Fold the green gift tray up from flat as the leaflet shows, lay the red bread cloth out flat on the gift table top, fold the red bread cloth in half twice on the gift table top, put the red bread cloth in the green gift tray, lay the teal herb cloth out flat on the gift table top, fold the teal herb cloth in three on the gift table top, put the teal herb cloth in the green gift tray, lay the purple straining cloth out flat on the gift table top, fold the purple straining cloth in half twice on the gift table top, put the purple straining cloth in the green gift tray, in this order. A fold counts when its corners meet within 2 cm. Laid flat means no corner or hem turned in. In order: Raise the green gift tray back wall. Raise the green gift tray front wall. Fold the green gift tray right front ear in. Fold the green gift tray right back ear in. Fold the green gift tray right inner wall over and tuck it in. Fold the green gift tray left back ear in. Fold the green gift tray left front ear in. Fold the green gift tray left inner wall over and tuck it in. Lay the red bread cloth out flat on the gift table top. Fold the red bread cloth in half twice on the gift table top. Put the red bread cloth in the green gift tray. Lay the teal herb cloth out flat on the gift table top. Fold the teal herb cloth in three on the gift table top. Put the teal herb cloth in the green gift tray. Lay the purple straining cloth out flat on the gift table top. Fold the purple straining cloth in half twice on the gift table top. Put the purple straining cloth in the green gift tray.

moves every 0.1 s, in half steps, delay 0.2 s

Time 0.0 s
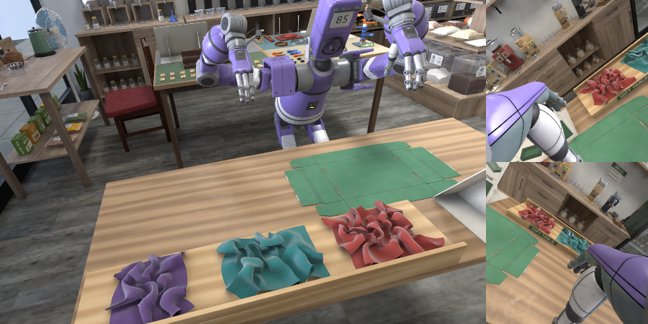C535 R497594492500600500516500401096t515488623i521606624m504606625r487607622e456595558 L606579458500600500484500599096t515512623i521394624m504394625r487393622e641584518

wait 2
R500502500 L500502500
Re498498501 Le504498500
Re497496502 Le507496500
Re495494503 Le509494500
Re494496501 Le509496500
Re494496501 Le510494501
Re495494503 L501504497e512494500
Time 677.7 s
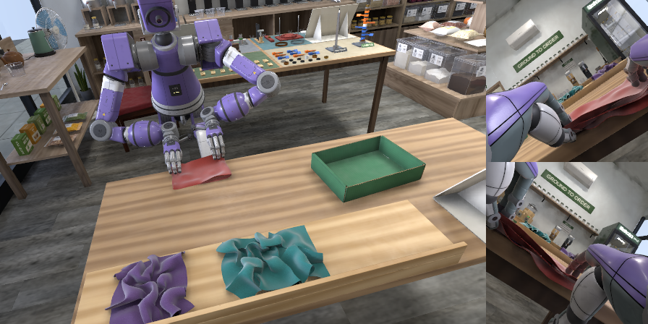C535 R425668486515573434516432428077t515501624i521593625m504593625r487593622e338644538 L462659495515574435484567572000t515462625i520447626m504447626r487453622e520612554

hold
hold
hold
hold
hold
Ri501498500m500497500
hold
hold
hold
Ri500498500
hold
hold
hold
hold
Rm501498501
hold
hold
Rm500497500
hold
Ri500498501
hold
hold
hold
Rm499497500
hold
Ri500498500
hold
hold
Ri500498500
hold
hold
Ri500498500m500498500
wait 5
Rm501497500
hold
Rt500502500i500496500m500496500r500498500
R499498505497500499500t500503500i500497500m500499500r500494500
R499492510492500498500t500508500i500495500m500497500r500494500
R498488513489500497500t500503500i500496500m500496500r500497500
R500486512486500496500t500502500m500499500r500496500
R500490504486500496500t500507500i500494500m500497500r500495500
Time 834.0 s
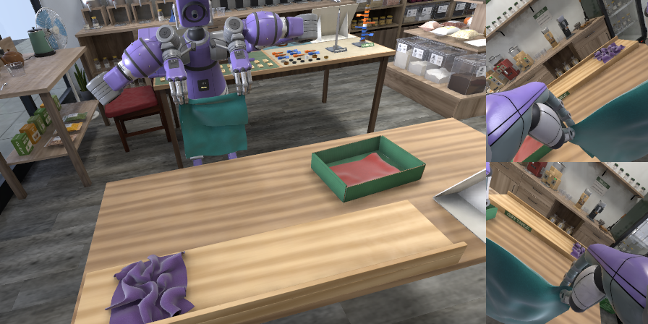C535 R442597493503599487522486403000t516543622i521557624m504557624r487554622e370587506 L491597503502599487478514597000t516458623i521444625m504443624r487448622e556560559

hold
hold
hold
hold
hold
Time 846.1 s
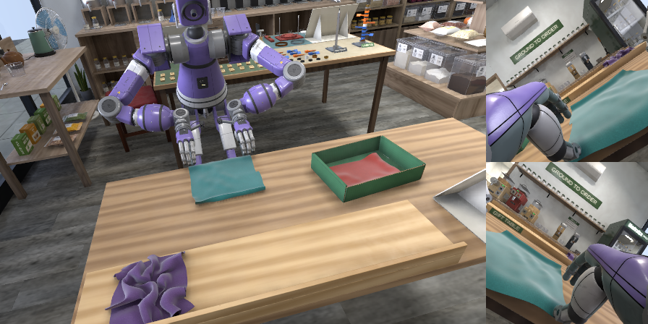C535 R441656484514579440517439423044t515517624i521576625m504576625r487577622e355621537 L491656496513579440482561577044t515482624i521424626m504423625r487424622e548608565

R496502521496500500500 L497502523495500499500
R497506518495500499500e497502506 L499504522
R498516513495500499500 L497516515495500499500
R499526505495500499500 L497528506495500499500
R499534503495500499500 L499536503493500500500e487520498
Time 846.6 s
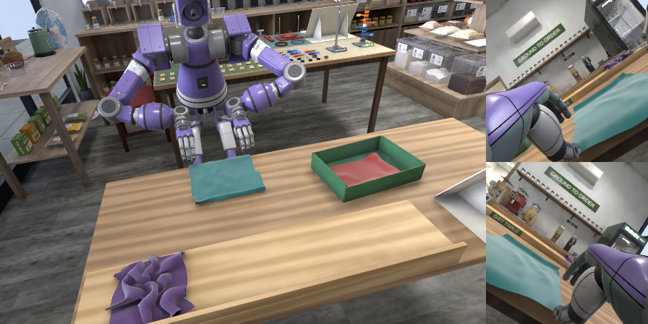C535 R440655489514577437517436425044t515517624i521576625m504576625r487577622e354621539 L490655501514577438483564575044t515482624i521423626m504423625r487424622e549609567

R499534503493500500500 L499534503493500500500
R501528502 L499528503
R500524500 L501522502499500498500
R500520500 L500520500
R498518501t500501500 L500518500i500501500m500501500
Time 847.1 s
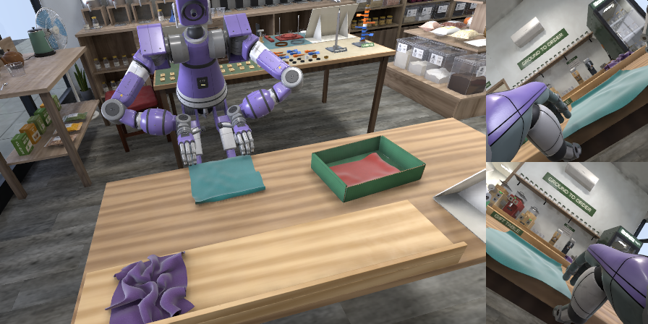C535 R440663490515573434516432429044t515517624i521576625m504576625r487577622e355625541 L490663502515573433483568571044t515482624i521423626m504423625r487424622e546614568

R498510504499500498500 L499510503
R500502507r500498500 L499502505498500501500t500499500r500501500
R498500508t500504500i500497500m500498500r500494500 L500502507t500495499i500503499m500502499r500506500
R499500510t500501500i500498500r500499500 L499502505t500498500i500502500m500502500r500501500
R497500511497500499500t500503500i500498500r500496500 L499500505499500498500t500496500i500503500r500504500
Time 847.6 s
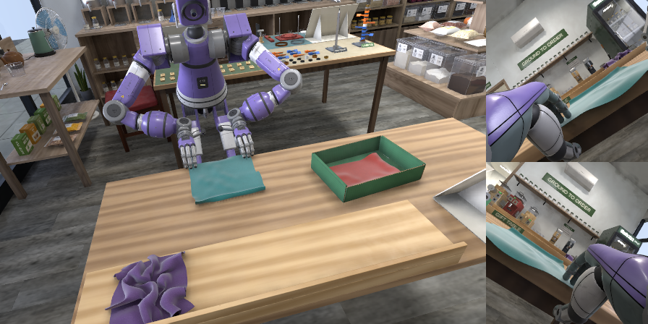C535 R439666491515573433516431429043t515518624i521576625m504577625r487576622e355627543 L490666503515573433484569571044t515482624i521423626m504423625r487424622e545616568

R496500509t500499500r500502500 L497500506t500493499i499505499m500503499
Re500496496 Lt500501500i500502500m500502500r500499500
Li500501500
hold
hold
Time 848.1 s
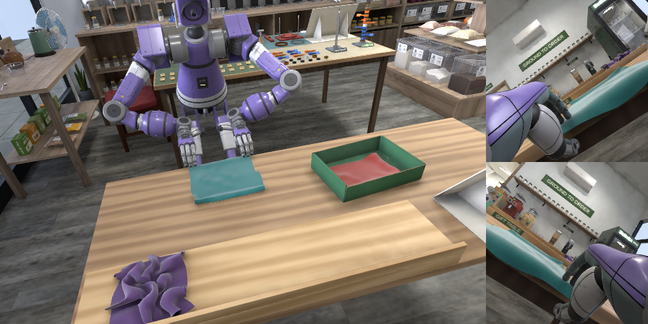C535 R439666493515572432515430430040t515520624i521575626m504575626r487574622e355627543 L489666504515572432484569570035t516476624i521426625m504425625r487428622e545617569

Lm500501500
Ri499499500 Lm500502500
Rm501499500
Li500502500
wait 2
Rm499499499
R502500499 L502502499498500501500m501502499
R501496495495500499500i501499499 L503498494495500499500
R502494487489500497500 L505494488489500497500e495498491
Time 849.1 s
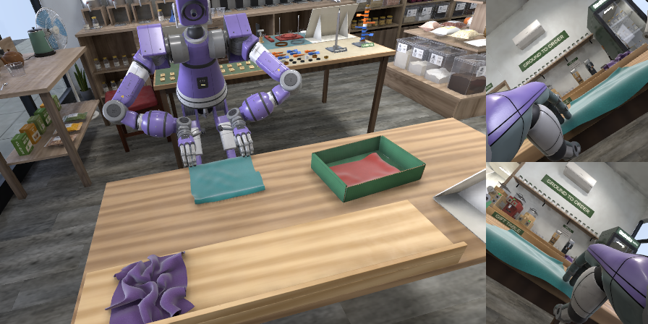C535 R439666493515572432515430430040t515519624i520574626m504574625r487575622e355627543 L489666504515572432484570570040t515480624i521426625m504425626r487426622e545617569

R503492485486500496500i501500500 L503492485487500498500m499500500
R502490487487500498500t500503501i500498501m500498501r500497500 L503490485487500498500t500497500i500503500m499502500r500503500
R500492493t500503500i499500500m500500501 L502492492i500502500m499500501r500506500
R499494498497500499500t501508499i499496500m500498500r500495500 L502492499t500492499i500504499m500501500r500506500
R500494500t500504500i500495500m500496500r500495500 L499492503t500496500i500504500m500504500
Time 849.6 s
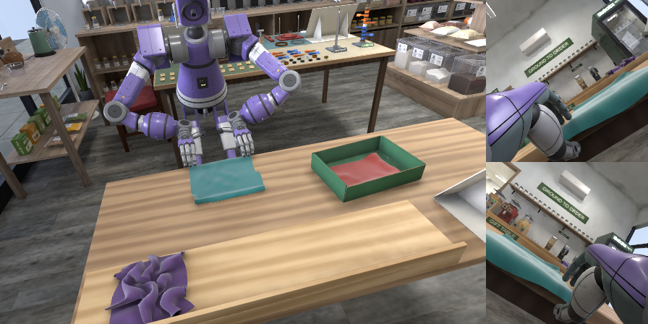C535 R439664490517565426514424436039t515520624i521573625m504573625r487574622e356627543 L490664501516565426486576564037t515480624i521427625m504427625r487426622e544617568

R501494502t500504500i500496500m500495500r500494500 L498494501t500497500i500504500m500505500r500505500
R501492502t499502500i500495500m500495500r500494500 L500494500t500498500i500503500
R500492500t500504500i500495500m500495500r500494500 L501494502t500497500i500505500m500505500r500506500
R500494500m500495500r500495500 L501494502m500505500
R499496503t500506500i500495500m500495500r500494500 L501494502t499494500i500504500m500505500r500506500
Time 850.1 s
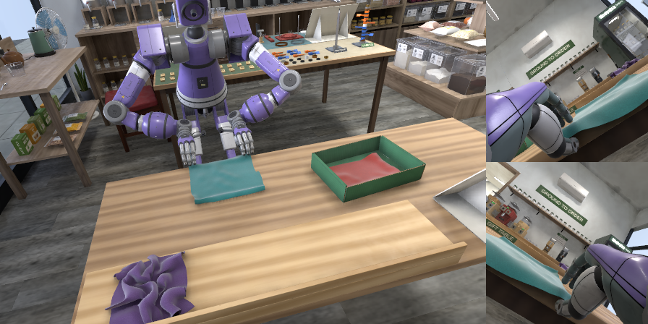C535 R439662490517564425514424437028t515526624i521568625m504569625r487567622e355627543 L490662501517565425486576563027t515474624i521433625m504432625r487434622e544616568

R499496503t500504500i500495500m500495500 Lt499492500i500505500m500505500
R498496501t500504500i500495500m500495500r500494500 L499496503t500497500m500505500r500506499
R500496500t500504500i500495500m500495500r500494500 L498496501t500497500i500505500m500505500r500506499
R500496500t500504500i500495500m500495500r500494500 L500496500t500497500i500505500m500505500r500506500
Rt500504500i500495500m500495500r500494500 L500498500i500505500m500505500r500505500
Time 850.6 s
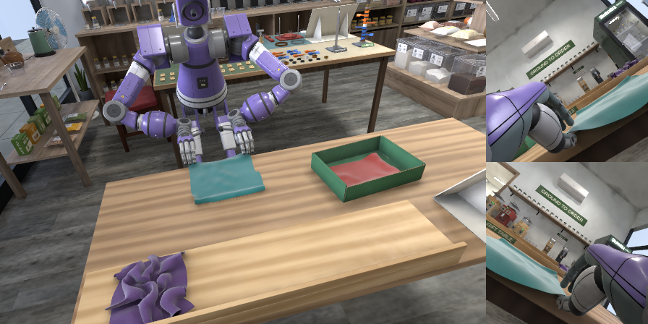C535 R439661490517564425514424437013t515532624i521560625m504560625r487558622e355627543 L490661502517565425486576563011t515466624i521440625m504440625r487442622e545616568

Rt500504500i500494500m500495500r500494500 Lt500496500i500505500m500505500r500505500
Rt500504500i500494500m500494500r500495499 Lt500496500i500505500m500505500r500505500
Rt500504500i500494499m500494500 Li500505500m500505500
Rt500505500i500494499m500494500 Lt500496500i500506499m500506500
Rt500506499 Lt500495500
